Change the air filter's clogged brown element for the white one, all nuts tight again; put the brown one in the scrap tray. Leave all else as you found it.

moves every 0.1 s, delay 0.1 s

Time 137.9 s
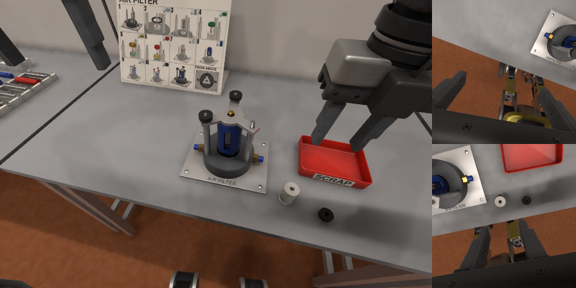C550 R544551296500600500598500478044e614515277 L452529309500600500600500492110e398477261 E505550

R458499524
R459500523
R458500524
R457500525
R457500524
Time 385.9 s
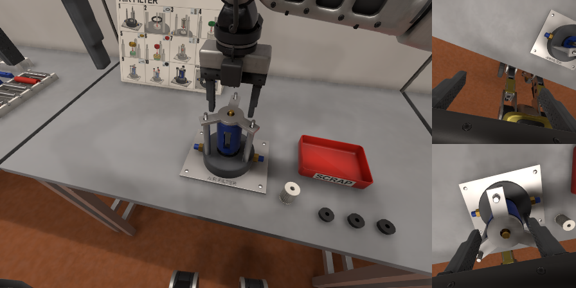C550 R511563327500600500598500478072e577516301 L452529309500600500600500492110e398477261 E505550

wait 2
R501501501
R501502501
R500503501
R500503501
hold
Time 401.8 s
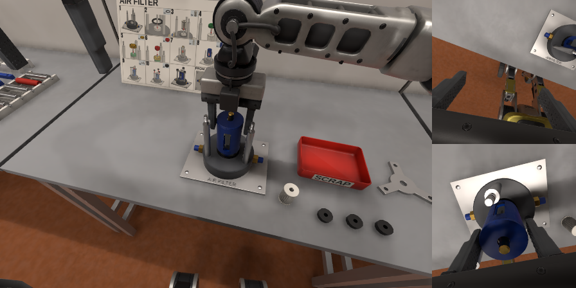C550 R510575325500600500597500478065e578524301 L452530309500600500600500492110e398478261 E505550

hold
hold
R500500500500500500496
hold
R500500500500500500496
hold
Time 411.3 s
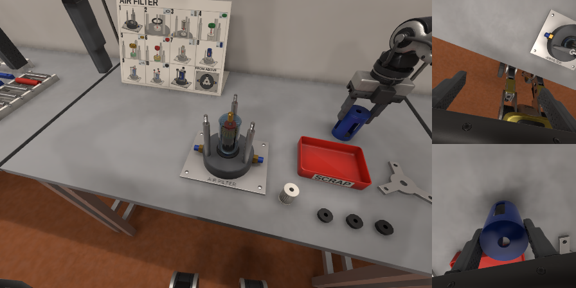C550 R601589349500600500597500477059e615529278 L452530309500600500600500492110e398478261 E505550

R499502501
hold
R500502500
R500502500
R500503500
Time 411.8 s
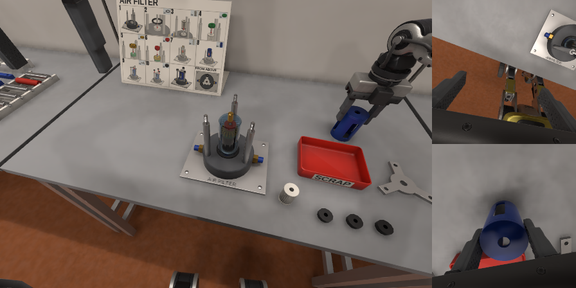C550 R600590349500600500597500477059e614530279 L452530309500600500600500492110e398478261 E505550

R500500500
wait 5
R500500500500500500517
hold
hold
hold
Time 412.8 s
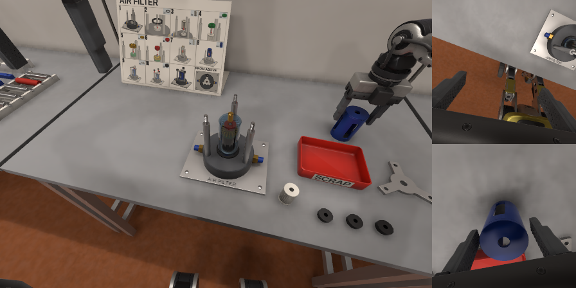C550 R600590349500600500597500477076e615530279 L452530309500600500600500492110e398478261 E505550

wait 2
R500495500500500500496
R500490499
R500486499
R501483499
R500478500
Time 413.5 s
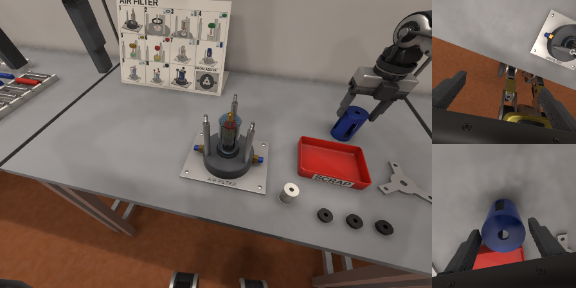C550 R601586349500600500597500477072e615528278 L452530309500600500600500492110e398478261 E505550

R500472500
R499466500
R499460500
R493457499
R486457497
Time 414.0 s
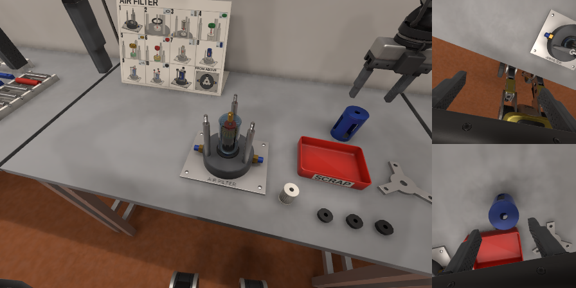C550 R600568349500600500597500477072e614522278 L452530309500600500600500492110e398478261 E505550

R475463494
R466471491
R458481489
R453490488
R452497487e492494506
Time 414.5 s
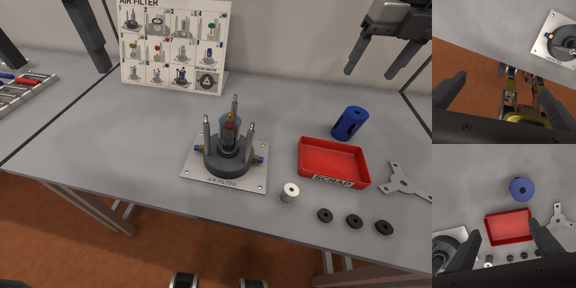C550 R583552344500600500597500477072e612515280 L452530309500600500600500492110e398478261 E505550

R453499486
R454500487
R455501488
R454501488
R453501487
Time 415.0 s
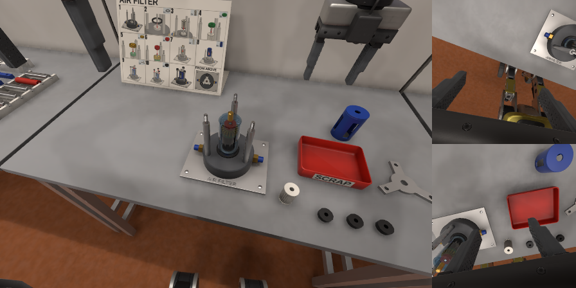C550 R558552337500600500597500477072e606512285 L452529309500600500600500492110e398477261 E505550

R453501486
R453502487
R453501489e474493515
R453500490
R453499490
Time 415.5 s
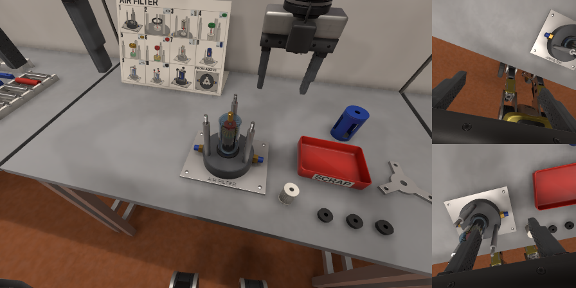C550 R533552331500600500597500477072e594511292 L452530309500600500600500492110e398477261 E505550

R454500489
R459502490
R467506491
R479514494
R490520497
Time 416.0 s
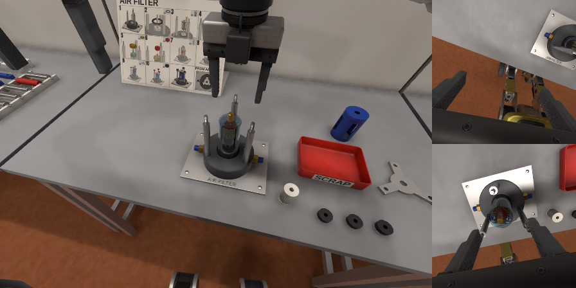C550 R513554326500600500597500477072e579509299 L452530309500600500600500492110e398478261 E505550

R497521498
R499517500
R501510500
hold
hold
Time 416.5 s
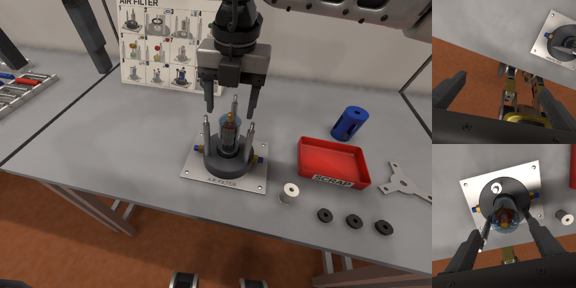C550 R510563325500600500597500477072e577513300 L452530309500600500600500492110e398478261 E505550

hold
R499501501500500500496
R500503501
R500505500500499500496
R501506500500499500496
R501508500500500500496
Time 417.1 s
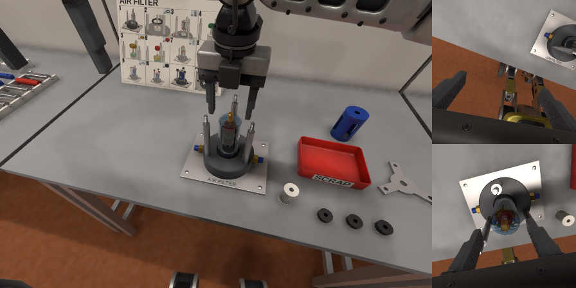C550 R510564325500600500597500477066e578514300 L452530309500600500600500492110e398478261 E505550

R500509500500500500496
R500511501
R500511501
R501512500
R501512500
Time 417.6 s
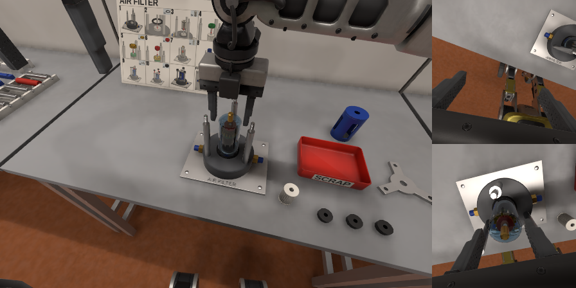C550 R510569325500600500597500478060e578517301 L452530309500600500600500492110e398478261 E505550

R500511500
R500509501
R500508501
R501508500e500500500
R501507500
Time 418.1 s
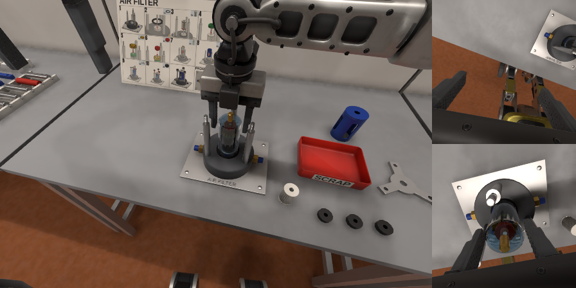C550 R510574325500600500597500478060e578520301 L452530309500600500600500492110e398478261 E505550

R500504500
R500502500
hold
hold
R500500500500500500496
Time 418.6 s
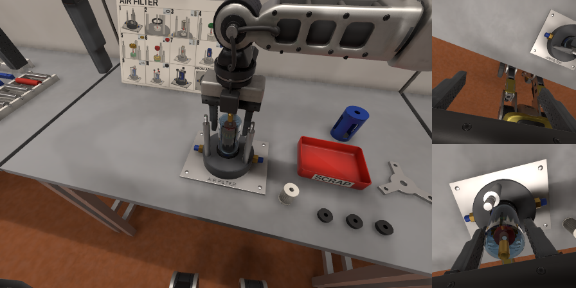C550 R510576325500600500597500478060e578520301 L452530309500600500600500492110e398478261 E505550

hold
R500500500500500500496
hold
R500500499500500500496
hold
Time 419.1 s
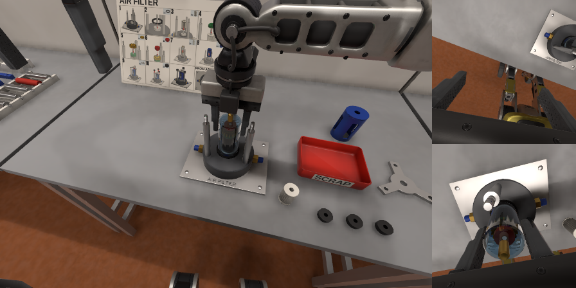C550 R511576325500600500597500478052e578520301 L452530309500600500600500492110e398478261 E505550

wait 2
R500499500500500500496
hold
R500497500
R500496500
R499495499
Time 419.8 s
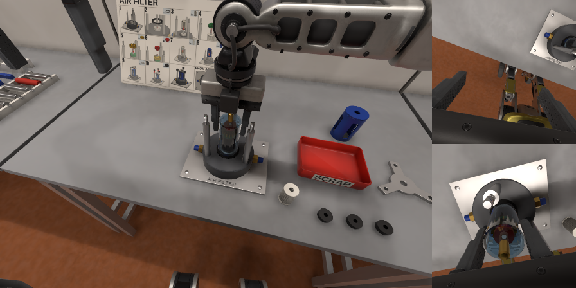C550 R511576325500600500597500478051e578519301 L452530309500600500600500492110e398478261 E505550

R499495499
R499494500
R500494501
R500495501
R500495501
